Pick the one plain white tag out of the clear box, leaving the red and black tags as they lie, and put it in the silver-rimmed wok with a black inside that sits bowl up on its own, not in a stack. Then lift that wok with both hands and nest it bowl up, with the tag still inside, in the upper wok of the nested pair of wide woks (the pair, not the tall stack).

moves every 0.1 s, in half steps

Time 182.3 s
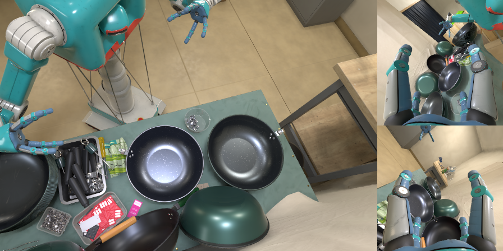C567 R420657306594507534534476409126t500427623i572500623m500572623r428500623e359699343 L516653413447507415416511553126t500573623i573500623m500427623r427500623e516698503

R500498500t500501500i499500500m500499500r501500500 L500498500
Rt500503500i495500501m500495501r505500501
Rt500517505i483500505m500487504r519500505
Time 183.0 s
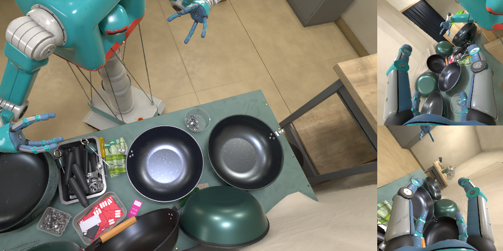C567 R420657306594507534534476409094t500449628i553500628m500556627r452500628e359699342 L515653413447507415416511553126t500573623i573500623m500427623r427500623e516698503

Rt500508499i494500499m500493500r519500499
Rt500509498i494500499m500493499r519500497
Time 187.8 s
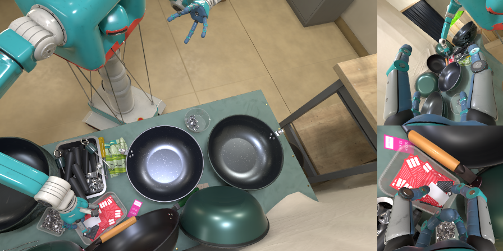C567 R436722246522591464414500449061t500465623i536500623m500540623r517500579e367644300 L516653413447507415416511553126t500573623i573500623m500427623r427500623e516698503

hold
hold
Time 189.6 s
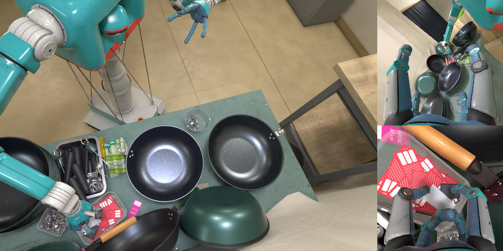C567 R436734245524590464415502448061t500465623i536500623m500540623r517500579e369655300 L516653413447507415416511553126t500573623i573500623m500427623r427500623e516698503

hold
hold
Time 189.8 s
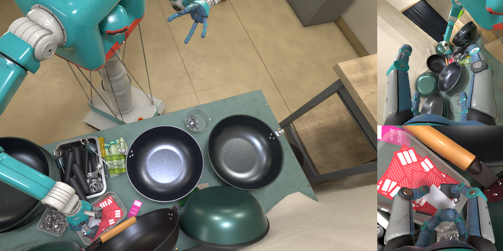C567 R436734245524590464415502448061t500465623i536500623m500540623r517500579e369655300 L516653413447507415416511553126t500573623i573500623m500427623r427500623e516698503

R498498501
hold
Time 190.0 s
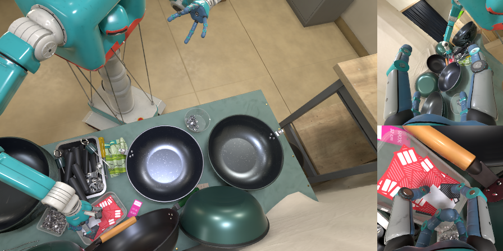C567 R436734245524590464415502448061t500465623i536500623m500540623r517500579e369655300 L516653413447507415416511553126t500573623i573500623m500427623r427500623e516698503

R498500501
R498500501
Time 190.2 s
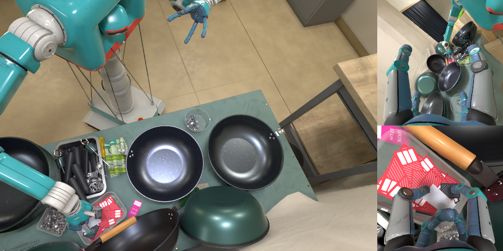C567 R436734245524590464415502448061t500465623i536500623m500540623r517500579e369655300 L516653413447507415416511553126t500573623i573500623m500427623r427500623e516698503

R498500501
R500500500
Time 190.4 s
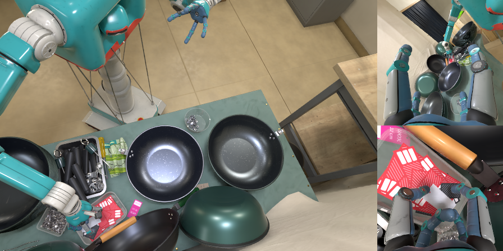C567 R436735245524590464415502448061t500465623i536500623m500540623r517500579e369655300 L516653413447507415416511553126t500573623i573500623m500427623r427500623e516698503

R500502500
hold
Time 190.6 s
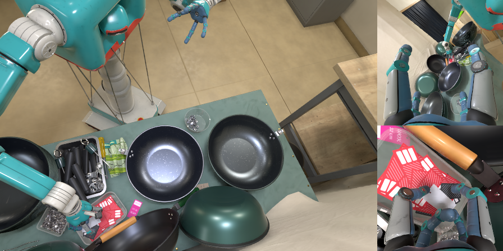C567 R436735245524590464415502448061t500465623i536500623m500540623r517500579e370655300 L515653413447507415416511553126t500573623i573500623m500427623r427500623e516698503

R498498501
Rt500500499
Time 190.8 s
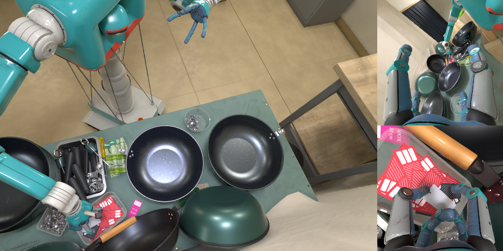C567 R436735245524590464415502448061t500465623i536500623m500540623r517500579e369655300 L516653413447507415416511553126t500573623i573500623m500427623r427500623e516698503

hold
Rt500499499m500501499
